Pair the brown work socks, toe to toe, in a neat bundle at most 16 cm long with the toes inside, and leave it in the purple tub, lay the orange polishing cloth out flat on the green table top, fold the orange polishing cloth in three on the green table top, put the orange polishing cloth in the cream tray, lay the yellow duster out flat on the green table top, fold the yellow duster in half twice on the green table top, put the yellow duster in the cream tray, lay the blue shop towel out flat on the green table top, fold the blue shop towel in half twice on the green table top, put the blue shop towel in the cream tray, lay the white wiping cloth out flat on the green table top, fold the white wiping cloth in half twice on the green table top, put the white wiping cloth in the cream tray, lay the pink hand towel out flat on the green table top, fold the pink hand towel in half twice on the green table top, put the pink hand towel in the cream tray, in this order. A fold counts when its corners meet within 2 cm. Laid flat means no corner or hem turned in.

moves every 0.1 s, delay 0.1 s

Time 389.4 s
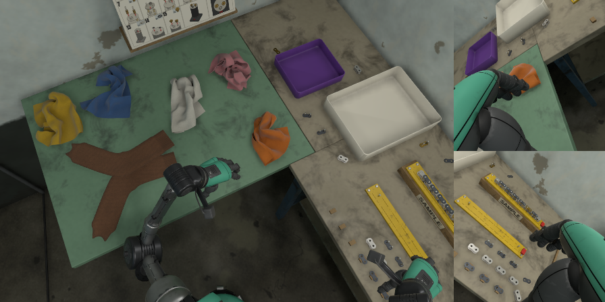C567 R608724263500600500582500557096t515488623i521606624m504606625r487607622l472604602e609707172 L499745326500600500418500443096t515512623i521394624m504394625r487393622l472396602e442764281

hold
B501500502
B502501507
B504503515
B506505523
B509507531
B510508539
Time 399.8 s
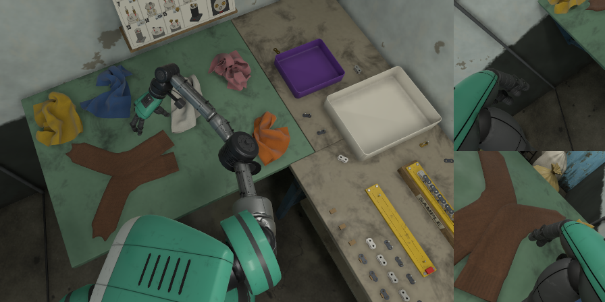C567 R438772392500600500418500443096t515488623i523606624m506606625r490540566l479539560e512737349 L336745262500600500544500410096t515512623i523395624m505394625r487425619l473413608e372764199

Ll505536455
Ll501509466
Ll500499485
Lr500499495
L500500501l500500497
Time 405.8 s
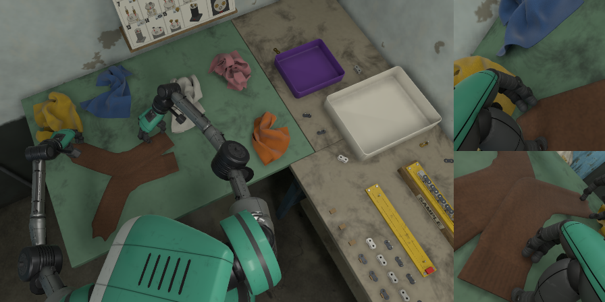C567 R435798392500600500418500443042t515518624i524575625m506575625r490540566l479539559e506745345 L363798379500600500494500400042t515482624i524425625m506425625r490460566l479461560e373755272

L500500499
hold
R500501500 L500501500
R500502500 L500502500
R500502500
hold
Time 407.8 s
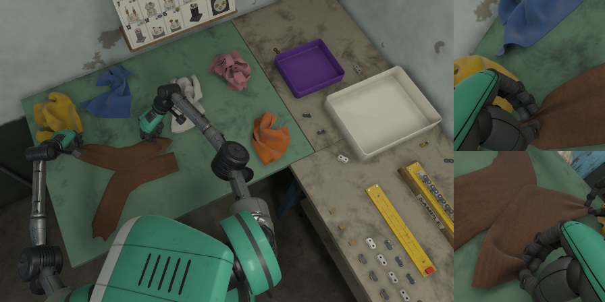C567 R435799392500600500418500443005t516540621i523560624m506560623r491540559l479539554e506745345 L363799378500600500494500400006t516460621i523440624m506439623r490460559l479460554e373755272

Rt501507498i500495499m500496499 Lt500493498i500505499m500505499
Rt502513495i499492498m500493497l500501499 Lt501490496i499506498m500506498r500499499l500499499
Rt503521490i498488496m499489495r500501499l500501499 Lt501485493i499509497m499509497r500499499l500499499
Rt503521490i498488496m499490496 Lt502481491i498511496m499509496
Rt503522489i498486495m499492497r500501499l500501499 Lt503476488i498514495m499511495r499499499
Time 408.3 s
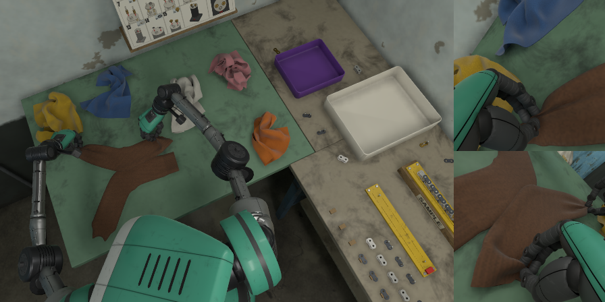C567 R435799392500600500418500443000t515546619i523558624m506552620r490541557l478541552e506745345 L363799378500600500494500400000t516457621i523443624m506444623r490459557l478459552e373755272

Rt504520489i498484493m500494497r500501499 Lt503475487i498515494m500511495r499499499
Rt504521489i497482493m500492497r500501499 Lt503474486i498517493m500512494l500500499
Rr500501499 Lr500499499
Ri496482493 Lt502473485i496518493m499512494
Rt504522488i497481492m500491496
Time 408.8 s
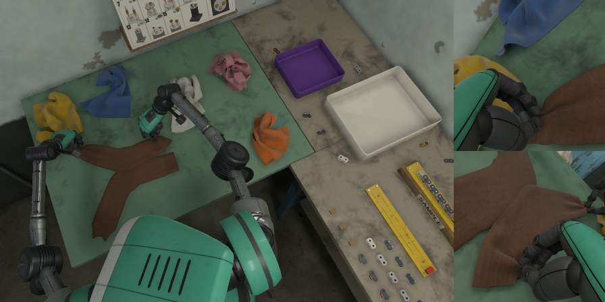C567 R435799392500600500418500443000t515550619i523558625m505550621r490543556l478542551e506745345 L363799378500600500494500400000t518456622i524443625m506447622r490457556l478458551e373755272

Lt502472485
Rt504521488i496481492m499491496 Li498519492m499511494
Rt502522488
Ri494484493m499492496
Lt503472484m502507496
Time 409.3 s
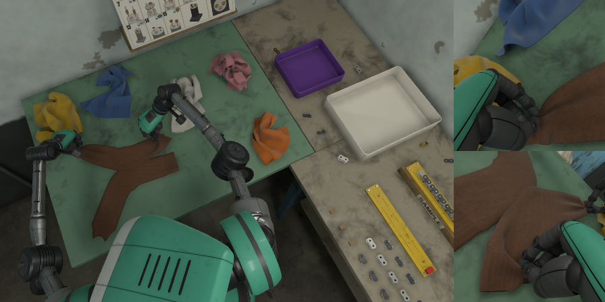C567 R435799392500600500418500443000t514554619i521555625m505542618r490543556l478542551e506745345 L363799378500600500494500400000t517456622i521442625m503452620r490457556l478458551e373755272

Rt505519488i498482492 Lm502506497
Rt505522487i502481492
Ri498482492 Li498520491m501507496
Rt503520487i495485493m499497499
Rt504521487i498484492
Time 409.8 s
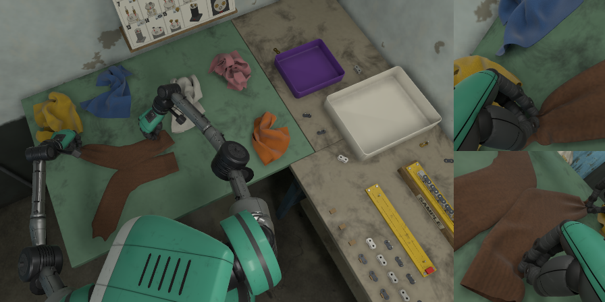C567 R435799392500600500418500443000t516553619i523551624m505541618r490543556l478542551e506745345 L363799378500600500494500400000t515455622i517442625m503452620r490457556l478458551e373755272

Rt503521487i496485493
Rm499497499
R500498500 L500500500
R500493500t501513493i496490496m500500501r500499502l500499501e503495503 L501497500
R500487500t499497501i498498499m501507504r500499503l501499503 L501494500
R500485500t498485505i499506501m501514506r500498508l501498507 L501492499
R500488499500501500500m501513507r500499505l500499504 L501492499
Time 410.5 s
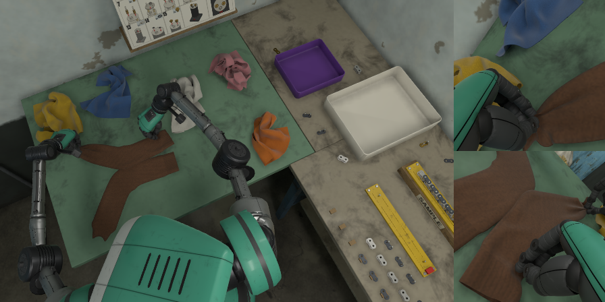C567 R435796392500600500418500443000t517552620i524551625m506542619r490542559l479540553e507744346 L363797378500600500494500400000t516455622i516441625m503452620r490457556l478458551e373755272

R500492500500507500500t498483505i500507501m502516507 L501493499
R501495500500514500500t498485504i500503500m501513506r500500502l500500502 L501494499e496496499
R502497500500518500500t498485503i500503500m500513504l501499503 L501495499
R501498499500519501500t499495501i499501500m500503501r500500502 L501495499
R501498499500519501500t500495500i499504500m500504500r500500502l500500501 L501495499
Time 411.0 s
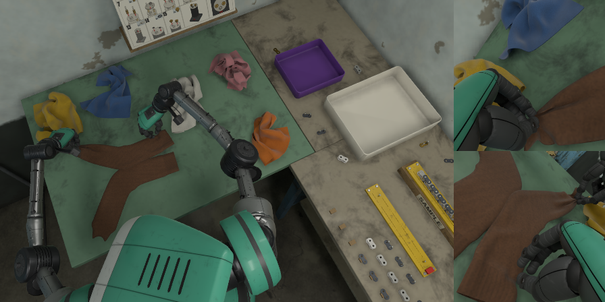C567 R435793392500600500409500459008t515535624i524558625m506559625r490540565l479539559e516747347 L364795378500600500494500400000t516455622i516441625m503452620r490457556l478458551e371754271

R501498500500519500500t500498500i500502500m500502500 L501495499
R501498500500518500500t500496500i500504500m500504500 L501496500
R500498500500518500500t500498500 L501496500
R501499499500519500500t500496500i500504500m500504500 L501496500
R501498500500519500500t500498500i500502500m500502500e517500498 L502496499
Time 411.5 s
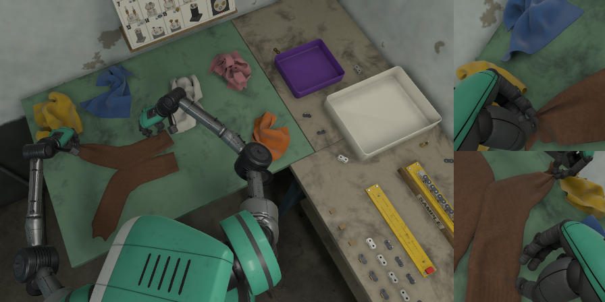C567 R436792392500600500400500491017t515531624i524563625m507563626r490540566l479539559e525749346 L364793378500600500494500400000t516455622i516441625m503452620r490457556l478458551e371753271

R502499499500518501500t500496500i500503500m500503500 L501497499
R502499499500518501500 L501497499
R502500499500519500500t500496500i500504500m500504500 L501497499
R502498500500519500500t500498500i500502500m500502500 L502497500
R502499500500519500500t500497500i500503500m500503500 L501497500
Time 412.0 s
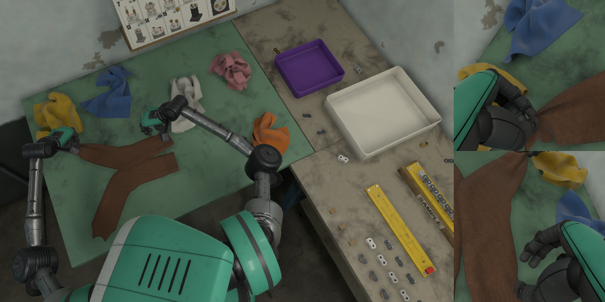C567 R437791392500600500403500524027t515526624i524568625m507568626r490540566l479539559e532750345 L365791378500600500494500400000t516455622i516441625m503452620r490457556l478458551e371753271

R502499500500519500500 L501497500
R502499499500518500500t500496500i500504500m500504500 L501497499
R502499499500518500500t500498500i500502500m500502500 L501498499
R502499499500519500500t500496500i500503500m500503500 L501498500
R502499500500519500500t500498500
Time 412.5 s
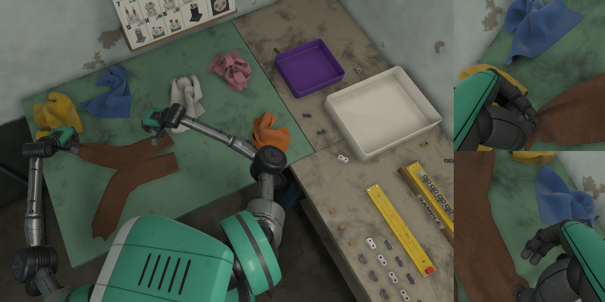C567 R438791391499600500415500553035t515522624i524572625m507572626r490540566l479539559e535751344 L365790377500600500494500400000t516455622i516441625m503452620r490457556l478458551e370753271

R503499500500519500500t500496500i500504500m500503500e500499501 L501498500
R503500499500518499500t500498500i500502500
R503500499500518499500t500496500i500503500m500503500
R502499499500517500500 L500499500
R502499500500512500500
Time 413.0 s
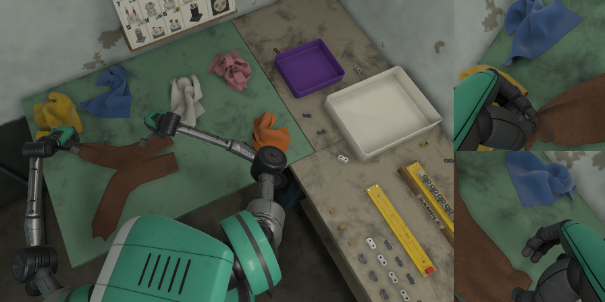C567 R439791391500600500437500578044t514517624i524576625m507576626r490540566l479539559e534751344 L366790378500600500494500400000t516455622i516441625m503452620r490457556l478458551e370753271

hold
R500500500
hold
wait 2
R502507501500501500500
R504514502500503500500
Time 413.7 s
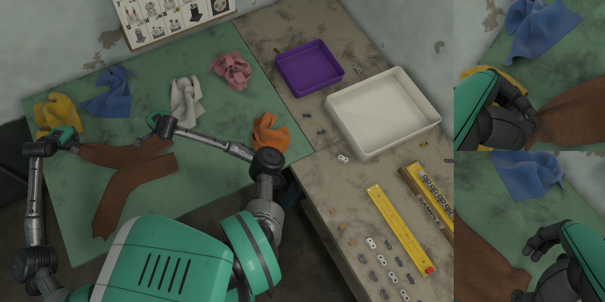C567 R439791391500600500443500582046t514516624i524577625m507577626r490540566l479539559e534752344 L366789378500600500494500400000t516455622i516441625m503452620r490457556l478458551e370753271

R504517502500504500500
R503513502500503500500
R501510501500502500500
R501508500
R500506499
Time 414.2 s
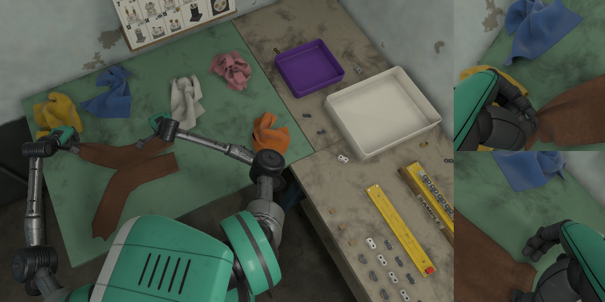C567 R441798392500600500447500585046t514516624i524577625m507577626r490540566l479539559e534754342 L366789378500600500494500400000t516455622i516441625m503452620r490457556l478458551e370753271

hold
R500501500
Rt501503500i500498500m500498500
Rt501506500m500497499r500500499
Rt501503500i500498500m500497500r500499500
Rt501505500i500497500m500497500r500499500
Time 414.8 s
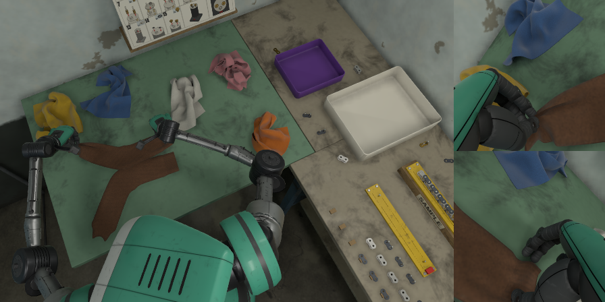C567 R441799392500600500447500585041t515519624i524575625m507575625r490540566l479539559e534754342 L366789378500600500494500400000t516455622i516441625m503452620r490457556l478458551e370753271

Rt501516497i499492499m499492498r500500498l500500498
Rt502527493i499486497m499487496r500500497l501500497
R500501500t503528491i499485496m499486495r500500497
Rt502515495i499490498m500491498r500500497l501501497
Rt500500501i500497500m500497500r500500497
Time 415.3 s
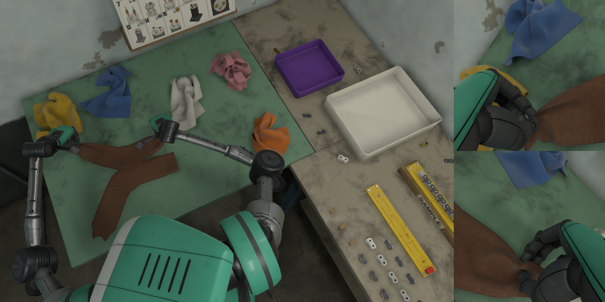C567 R441799392500600500447500585000t517545618i523560622m505560621r490540563l479539556e534755342 L366790378500600500494500400000t516455622i516441625m503452620r490457556l478458551e370753271

Rt499495503i500499501m500500502r500500497l500500498
R501500500t499494503r500500497l500500498
Rt499495503i500500501l500500498
Rt499496502m501500501r500501498l500501498
Rt500498501m501499501l500501499
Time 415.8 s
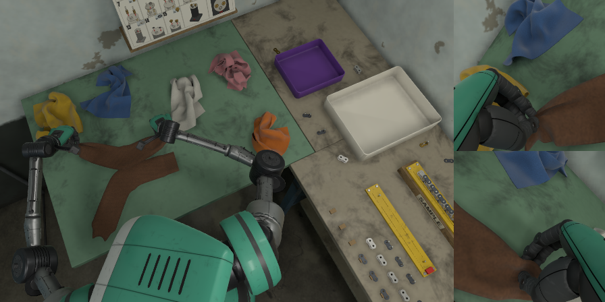C567 R441799392500600500447500585006t516539622i523560624m506560623r490540559l479540553e534755342 L366789378500600500494500400000t516455622i516441625m503452620r490457556l478458551e370753271

Rt500501500i500498500m500498500r499501499
Rt500504499i500497499m500497499r499502499l500501500
Rt501512496i499493498m499493497
Rt502519492i499489497m499490496
Rt503525487i498486495m499487494
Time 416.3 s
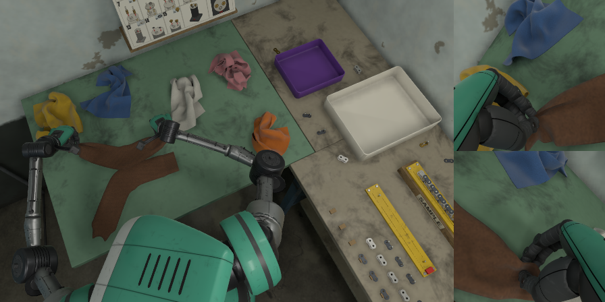C567 R441799392500600500447500585000t516542622i523557624m505556623r490542557l478542552e534755342 L366789378500600500494500400000t516455622i516441625m503452620r490457556l478458551e370753271

Rt503526486i498485494m500487494r500501499l500500499
Rt503527486m500488494
Ri497484493m499487493
Rt503528485
Ri497483493m501488494
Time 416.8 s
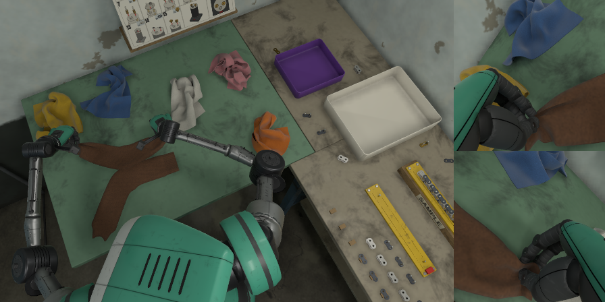C567 R441799392500600500447500585000t516544621i523557624m502550622r490543556l478542551e534755342 L366789378500600500494500400000t516455622i516441625m503452620r490457556l478458551e370753271

hold
hold
Rt503528485i495483493
hold
Rm502490494
R500501500t503528484i496481492m502489494
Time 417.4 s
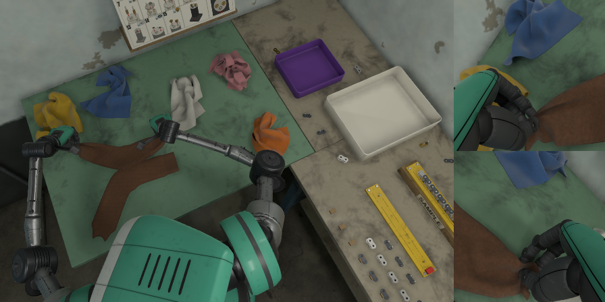C567 R441799392500600500447500585000t517544622i523557625m503550622r490543556l478542551e534755342 L366789378500600500494500400000t516455622i516441625m503452620r490457556l478458551e370753271

Rt503529484
Rm500488493
Rt501529484i501479491m498488493
hold
hold
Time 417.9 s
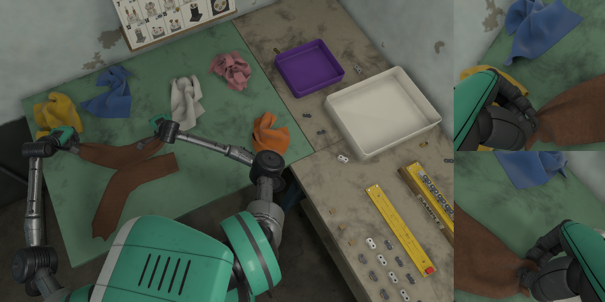C567 R441799392500600500447500585000t520544622i526557626m505549622r490543556l478542551e534755342 L366789378500600500494500400000t516455622i516441625m503452620r490457556l478458551e370753271

Rt500530484i491482492m499489494
hold
Rt500530483
Rt500530483i490481492m498487493
hold
